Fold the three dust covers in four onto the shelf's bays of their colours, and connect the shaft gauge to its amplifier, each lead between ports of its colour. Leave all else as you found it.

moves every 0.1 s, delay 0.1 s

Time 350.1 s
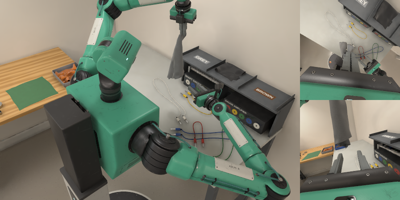C540 R551694511452501588588501548040e602703372 L540640540510598519589500455002e451614561

R489498505 L499498498500487500500e501489490
R491498504500501500500 L498498498500490500500e499489490
R494498502500501500500 L498498498500493499500
R496499501 L498498499e500495496
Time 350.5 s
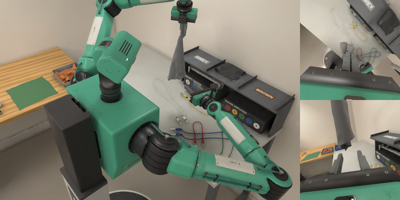C540 R547694513453500588588501547040e604699376 L540639539506598520596500471002e451610557

L498499500500499500500
hold
hold
hold
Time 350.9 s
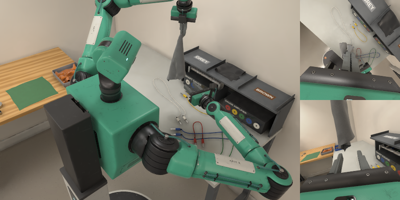C540 R546694513454500589589501546040e604698377 L540639539506598520596499473002e450608556

hold
hold
hold
hold
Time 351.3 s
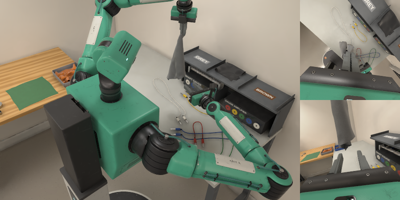C540 R546694513454500589589501546040e604698377 L540639539506598520596499472002e450608556

hold
hold
hold
hold
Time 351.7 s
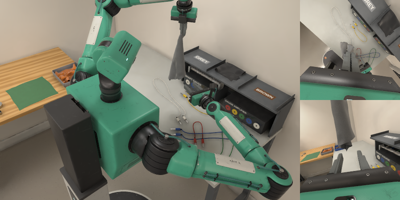C540 R546694513454500589589501546040e604698377 L540639539506598520596499472002e450608556

R499498500 L499499500500502500500
L499499500500506500500
R499498500 L499499500500511500500
R499497501499500500500 L499499500500515500500
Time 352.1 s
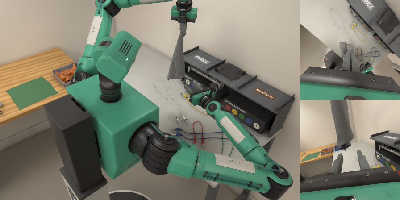C540 R547694513454500589589501546040e604698377 L540639539507598519594500467002e450609556

L499499499500517499500
R499497501 L498500500500519499500
R499497501500499499500 L498499500500519500500
R499497501499499499500 L499499499500519500500e499506505
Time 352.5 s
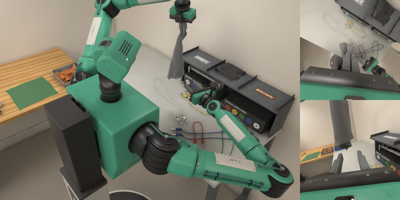C540 R547693514453501589589501547040e605696377 L540639540513598517582499443002e449612559

R500497501 L499499499500519500500
L498499500500519500500
R499497501 L499499500500519500500
R499497501 L499499499500519500500
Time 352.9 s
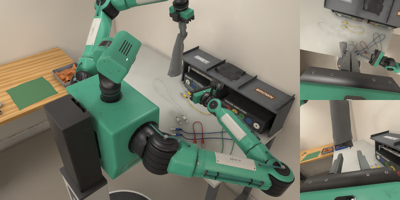C540 R547692514453502588588501547040e605695378 L540639540516598514566499425002e448614562

R499497501499500499500 L499500499500519500500
R499497500499499499497 L498499499500520500500e499506505
R499496501 L498499499500519500500
R499497501 L498499499500519499500
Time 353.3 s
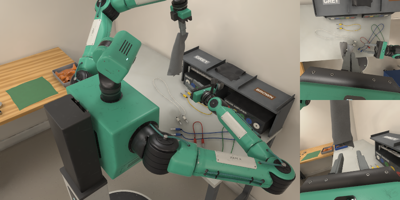C540 R547692515452503588588501548037e606693378 L540639540519598508539500408002e447618564

R499497501499500500500 L499500499500519500500
R499497501 L499499500500519500500
R499496501499500499500 L499499499500519500500
R499497501 L499499499500519500500
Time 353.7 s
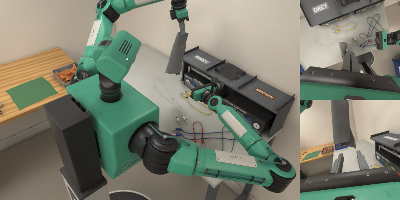C540 R548691516452504588588501548037e606691379 L540639540521598502512500401002e447621566

R499497502499499499500 L499499499500519500500e503506502
R499497502 L499499499500520500500
R499497501499500499500 L499499499500519499500
R499497501499500499500 L499499499500519500500
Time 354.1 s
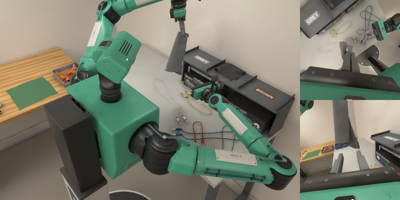C540 R548690516451506587587501549037e607689380 L540639539521598496483500401002e448624568

R498497502 L498499500500519500500
R498497502499500500500 L499499499500519500500
R499497501498500499500 L499499499501519500500e506504501
R499497501 L498500499501519500500
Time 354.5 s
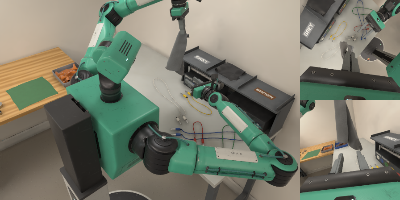C540 R547689517451508587587501549037e607686382 L540639539519598491457500410002e450627569

R499497501 L498499499500519500500
R499497502499499500500 L499499500500519500500
R498497503 L499499500500519500500e505501499
R497497504499500499500 L499500499500520500500e501495497
